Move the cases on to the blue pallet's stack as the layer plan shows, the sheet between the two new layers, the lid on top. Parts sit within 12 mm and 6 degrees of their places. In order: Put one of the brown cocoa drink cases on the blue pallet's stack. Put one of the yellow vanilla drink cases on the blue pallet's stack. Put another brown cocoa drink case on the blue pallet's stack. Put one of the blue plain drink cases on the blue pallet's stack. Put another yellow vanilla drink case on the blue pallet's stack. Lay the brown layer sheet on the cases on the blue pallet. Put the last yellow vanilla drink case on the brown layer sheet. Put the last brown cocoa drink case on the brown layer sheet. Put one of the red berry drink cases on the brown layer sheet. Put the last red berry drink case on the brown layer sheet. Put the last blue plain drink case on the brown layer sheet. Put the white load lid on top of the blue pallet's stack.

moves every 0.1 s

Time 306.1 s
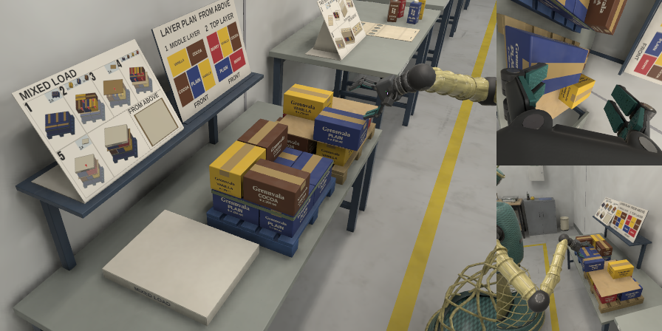C535 R600684609427554542453416526112e735692647

R531515484509500516500e545524493
R525522488509500516500e544527488
R520529489509500516500e543529484
R514534491509500516500e540530480
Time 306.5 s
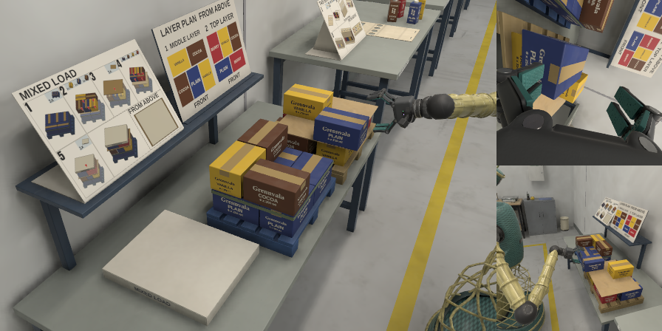C535 R610694604417530548474405515112e753703642

R510540493509500516500e538532477
R506544497509500516500e534531476
R503544500509499515500e529528476
R500534500507499511500e519521480
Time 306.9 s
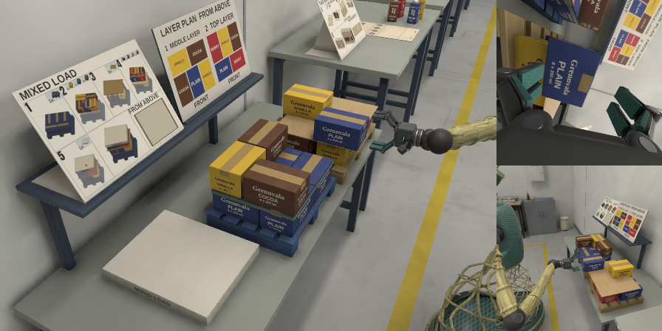C535 R612711603413506550495400503112e767715632

R499523498504499507500
R499512498
R500504499501500501500
hold
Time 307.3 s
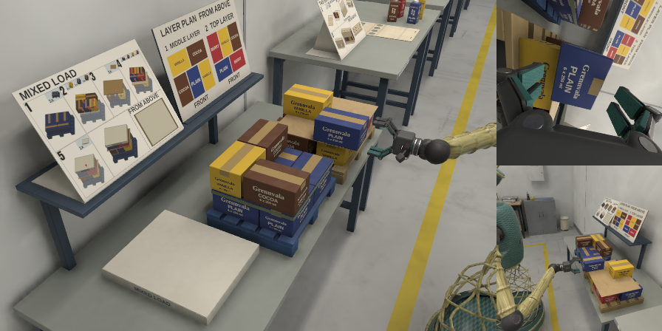C535 R612715603413500549500400500112e769719629

hold
R494501504
R488501508
R480502511500499500500
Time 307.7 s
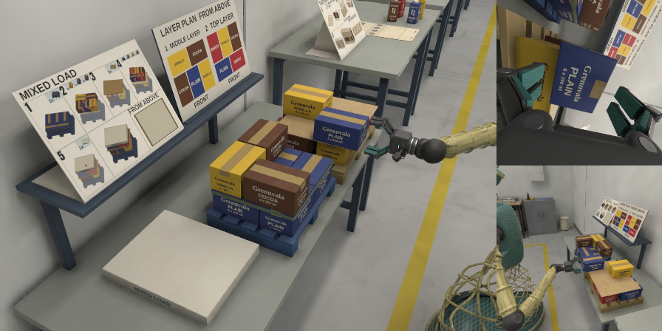C535 R609716605413500549500400500112e768719629

R476502513e485500502
R479501512500499500500
R486500509
R494499504
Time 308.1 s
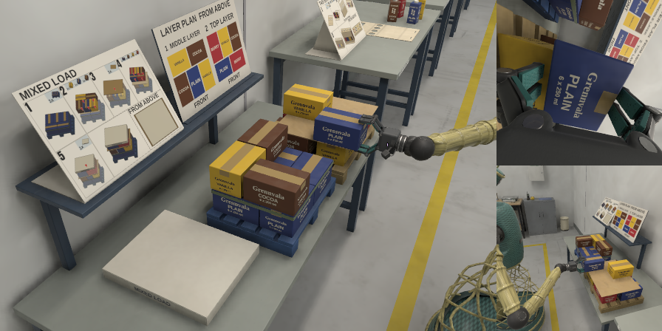C535 R601716610413500548500400500112e762718630

R498500501
hold
R500500499500500500460
R500500499500500500460
R500500500500500500460
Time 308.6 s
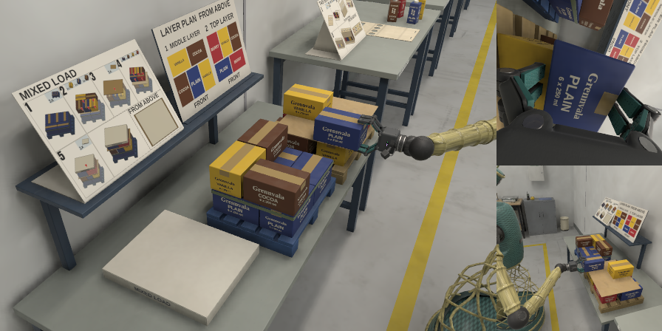C535 R601716610412500548500400500102e761718630

R500500500500500500465
hold
hold
R499502501
R500498501
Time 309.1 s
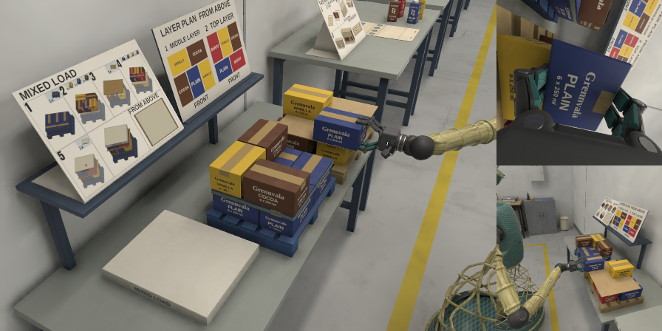C535 R601716610412500548500400500092e761718630

R500493500
R500486500
R500480500500500500500e498495504
R501479499
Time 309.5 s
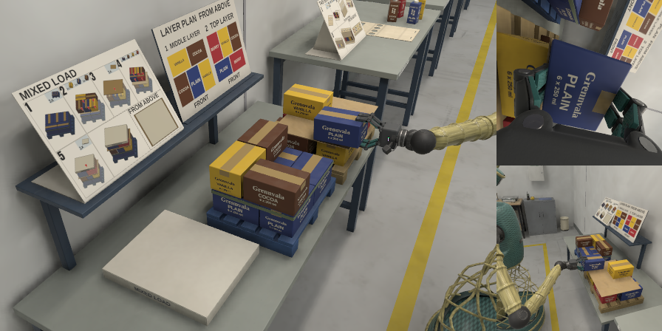C535 R601712610412506548495400503092e760715633

R501481499
R501486499
hold
hold
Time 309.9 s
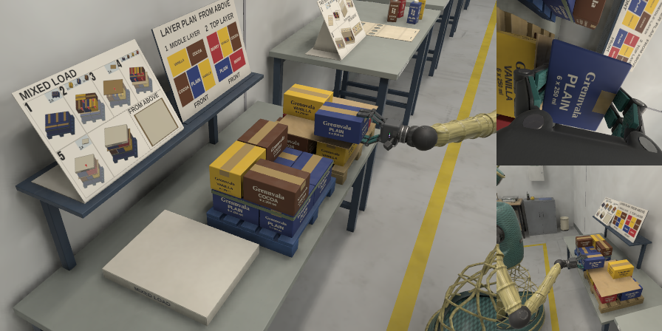C535 R601708610412504548496400502092e760714634

hold
R500496499503500505500
R500496499503500506500
R499495496
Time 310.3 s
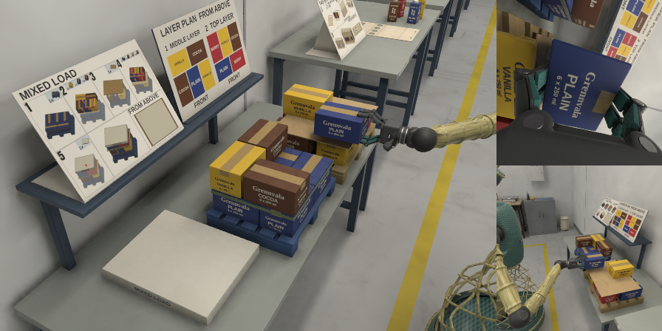C535 R601709609412502548498400501092e760715633

R496494491
R488492481
R480490470e470516486
R475489461e462520481
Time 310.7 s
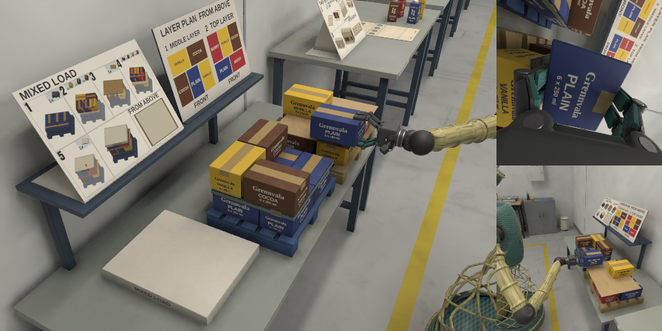C535 R595707600413502549498400501092e752718630

R474489457e460520478
R474489455e458519476
R473489455e458517475
R473490456e459515474
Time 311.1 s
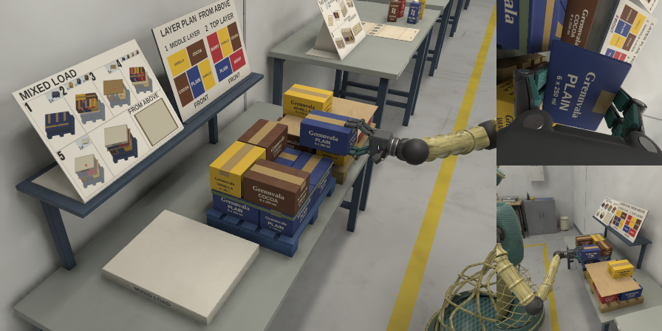C535 R583704581413502549498400501092e734726621

R475491459e463512474
R476497460e466511473
R476503460503499504500e468512471
R474507458e468512469
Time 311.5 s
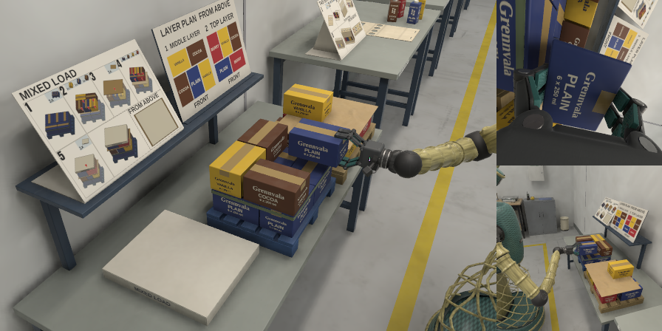C535 R572705564413501549499400500092e717731609

R473509456e467510466
R472509457e468508466
R474509460e471506468
R480508468e477504474
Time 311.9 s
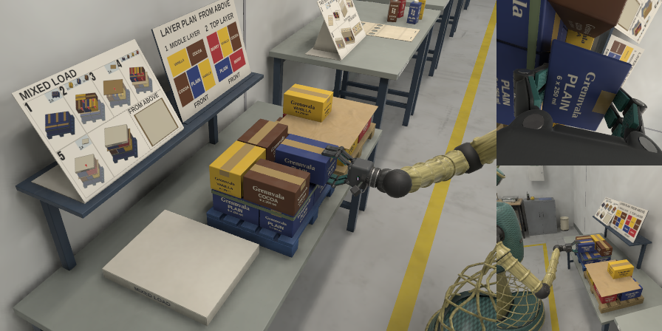C535 R560710547413501549499400500092e703735594

R487504478
R494501489
R499498496
hold
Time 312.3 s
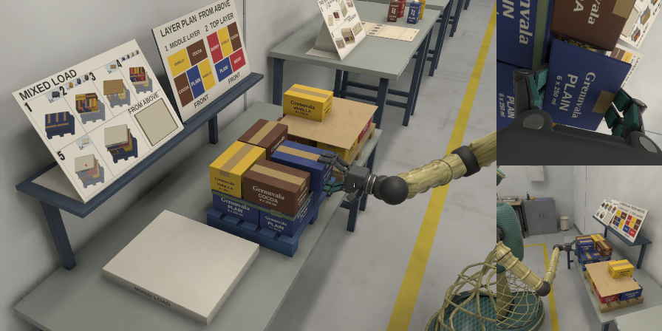C535 R557712543412501548498400500092e699735589

hold
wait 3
R501494500
hold
hold
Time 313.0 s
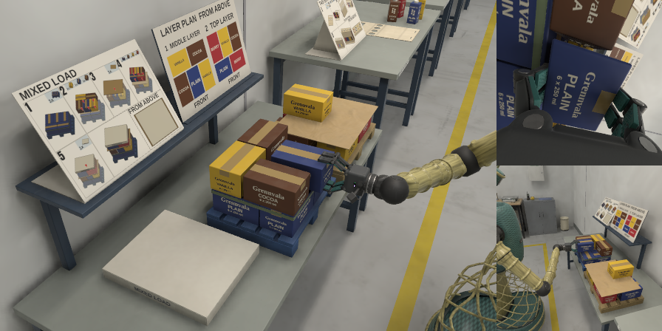C535 R557712543412502548498400500092e699735590

R501496499
hold
R501496499502500505500
R500499499
R499504499502500505500
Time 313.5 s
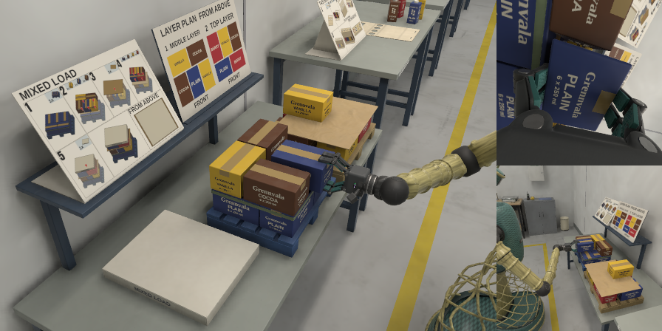C535 R557712542412500548500400500092e699735589

R498505499502500505500
R498504499
R499502499
R500500499
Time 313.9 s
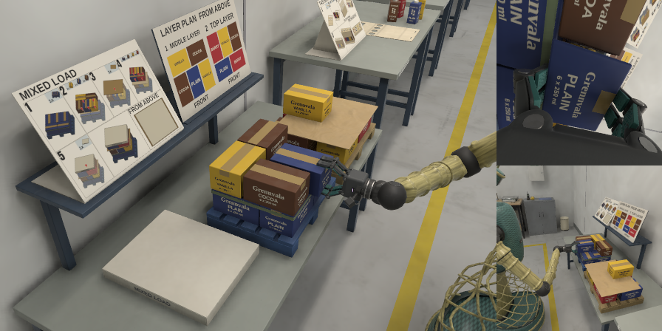C535 R556716542412499548501400500092e699736589

R500498500
R501499500500500501520e502502497
R501499500
hold
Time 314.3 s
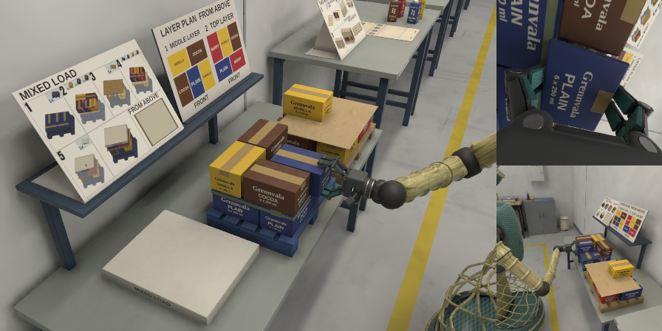C535 R556715542412500548500400500110e700736588

hold
hold
hold
hold
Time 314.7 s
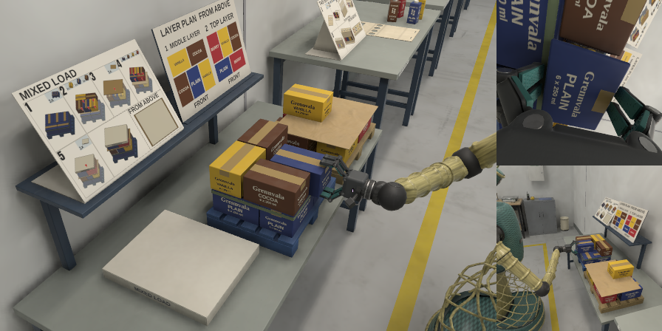C535 R557716542412499548501400500112e700736588

hold
hold
R499501500
hold
hold
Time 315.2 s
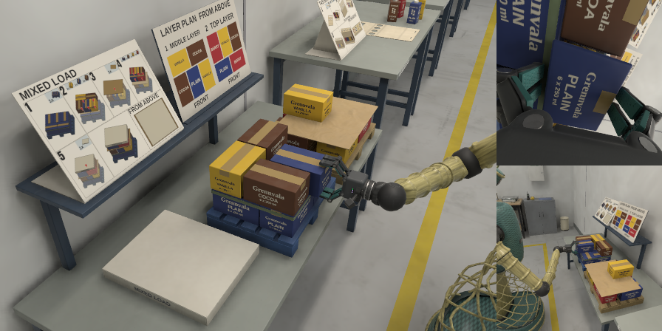C535 R556716542412499548501400500112e700736588

R500500500
hold
R501500499
R508500496
R515500493
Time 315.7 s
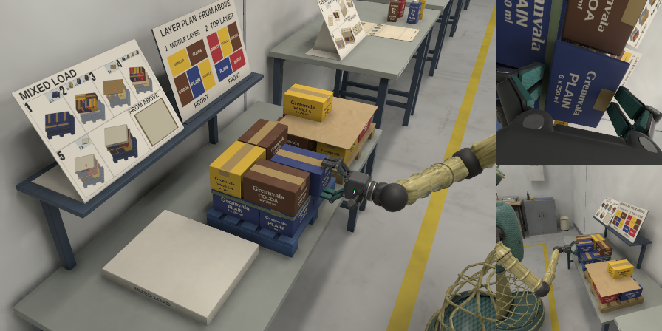C535 R558717541412499548501400500112e701737588

R521500488499500499500
R523500484498500496500e511509493
R518501487496500491500
R510502492493501486500
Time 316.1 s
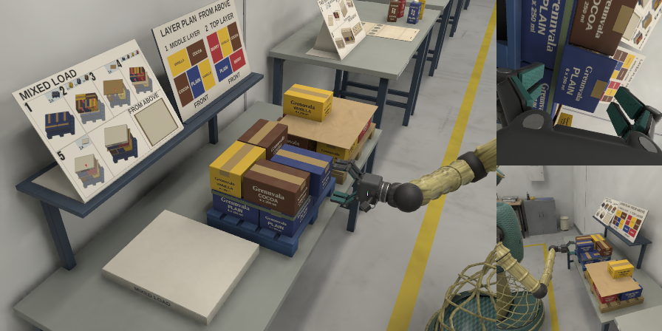C535 R567717536413509548492400504112e705740586

R505502497493501485500
R503502498493500487500
R502501499496500493500
hold
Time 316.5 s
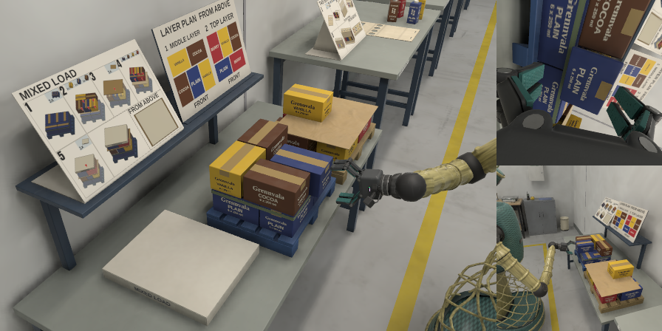C535 R568718535415526547477403512112e702740584

hold
R500500500500500500460
R500500500500500500460
R500500500500500500460
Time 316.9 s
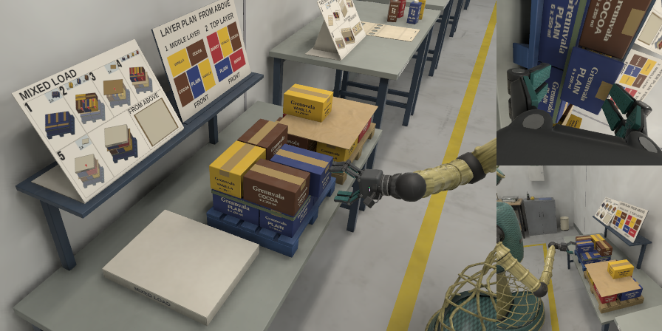C535 R568718535415526547477403512086e702740584

R500499500500500500460
R500499500500500500460e501502497
R500500500500500500460
R500500499500500500460
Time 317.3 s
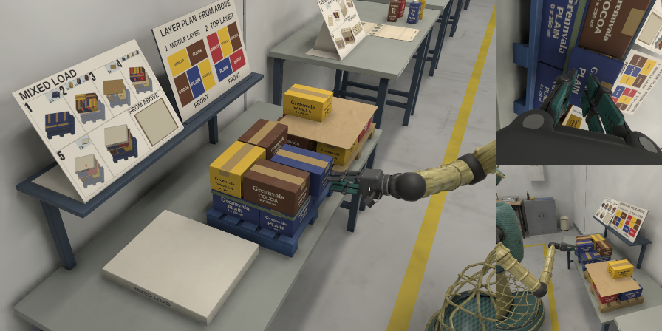C535 R568718535415526547477403512007e703740584

R500500499500500500479
hold
hold
R499500501
R496500503
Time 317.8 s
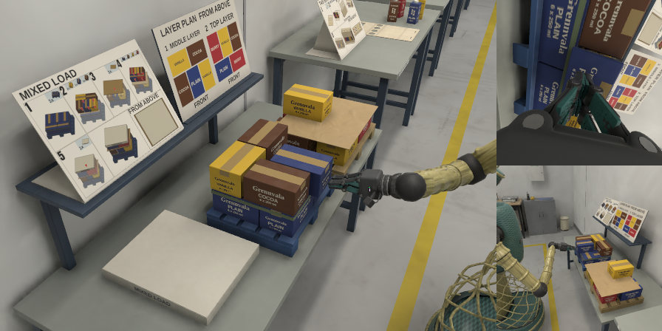C535 R568718535415526547477403512000e702740584

R492500505
R489501507
R486500509
R484500510e493496501
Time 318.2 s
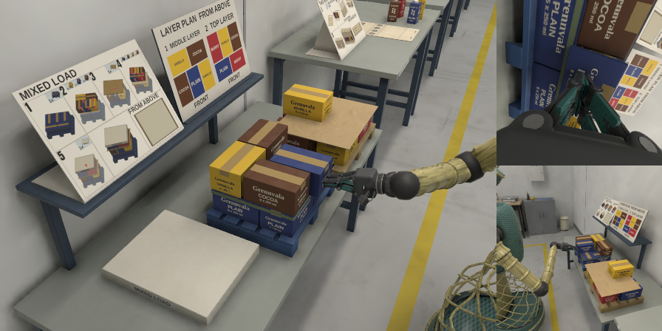C535 R564718537415526547478403512000e700738585

R482501512e492496501
R483501511e493495502
R486501510
R492501506
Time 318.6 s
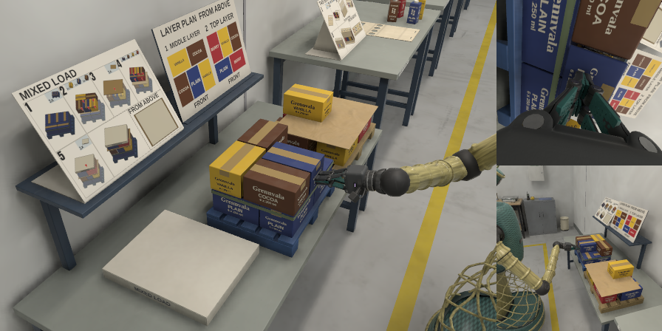C535 R558718541415526547477403512000e698737585

hold
hold
R505499499
R512495499
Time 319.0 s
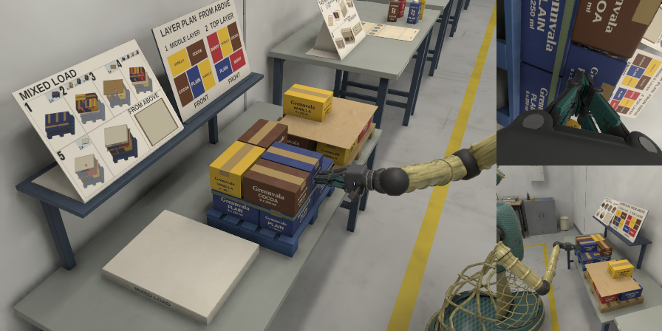C535 R559718541415526547477403512000e698736586

R517488504499500498500
R517482513498500497500e507499511
R516475524498500496500e507495516
R516471533497501495500e506490522
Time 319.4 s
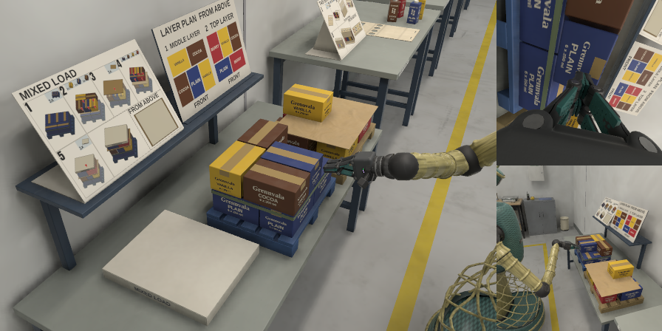C535 R566709549417531546473405515000e701736591

R516468539497500494500e505486527
R515470541497500493500e506485528
R511474545497500494500e506484528
R507480549496501494500e508483529
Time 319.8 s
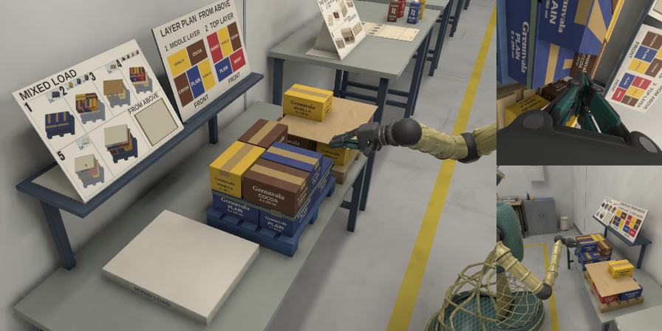C535 R572697567420541544464409519000e704729603

R503486554496501493500e509483529
R499490554497500494500e509482527
R494494553497500494500e507483525
R490497552497500494500e504483521
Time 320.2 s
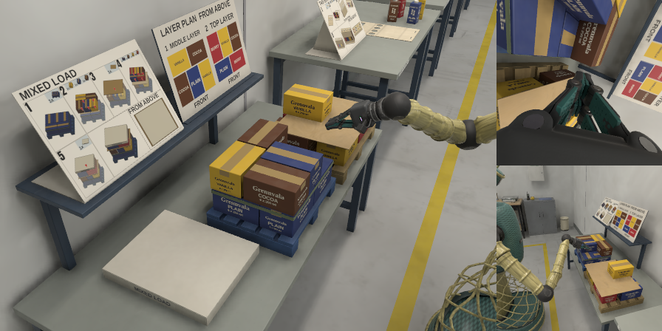C535 R571694590424550542456414524000e708722615

R489498552497500494500e504473529
R490499552497500494500e505465535
R488499553497500494500e504459538
R486500551497500494500e502460533
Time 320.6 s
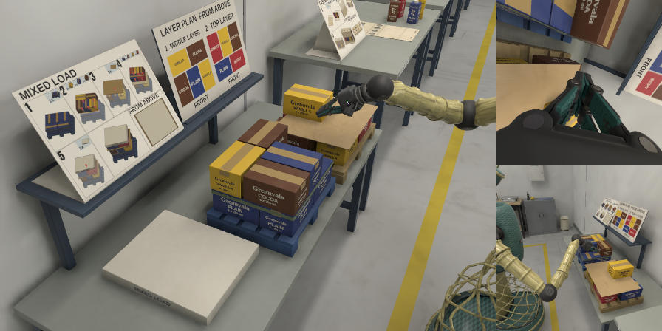C535 R566693613429559539449419528000e710708628

R484499551497500494500e498467523
R482499551496500494500e494472516
R480500550496500494500e492465518
R480500549497500494500e490465516
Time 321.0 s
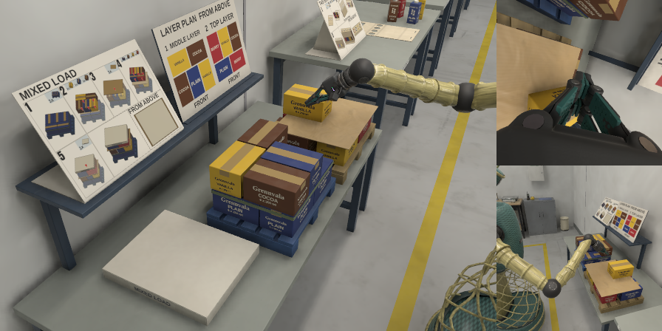C535 R557693635435567536442426532000e707694637

R479498550497500495500e486472509
R478500548497500495500e482478503
R479499548497500494500e479478500
R480499547497500494500e477478498
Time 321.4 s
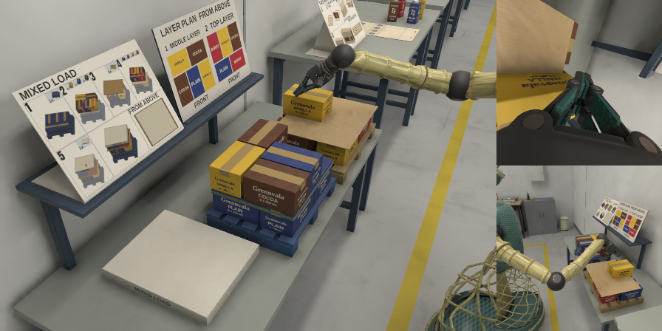C535 R549693657441574533435433536000e700683639

R479498549497500494500e474476496
R479499549498500495500e469477493
R480501549498500495500
R483504543498500495500e471469493
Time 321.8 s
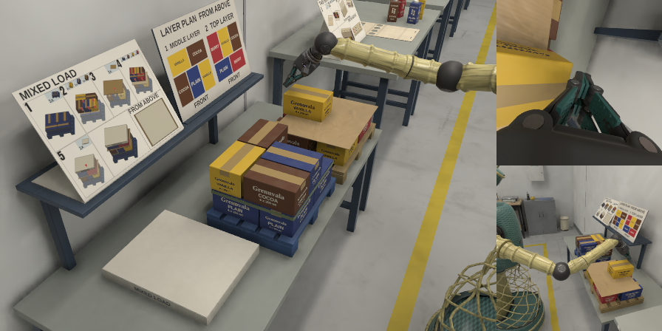C535 R540693678447580529430440539000e687672637

R487503532499500496500e477469495
R492501520499500497500
R495500509
R498500502
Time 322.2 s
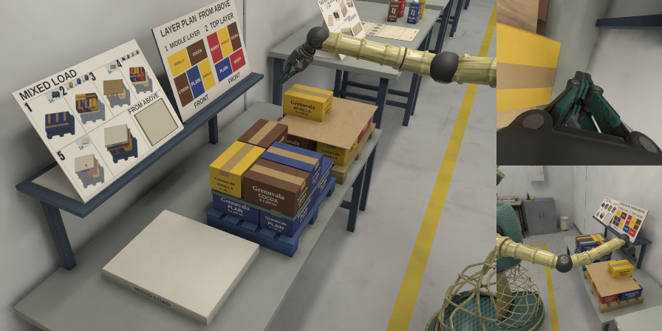C535 R537694686450582527428443540000e680662635

hold
hold
hold
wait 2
R499499499
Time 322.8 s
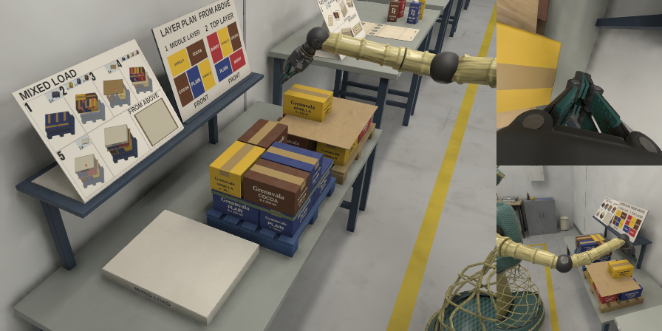C535 R537694686450582527428443540000e680663635

hold
hold
R500500499
hold
R501505500
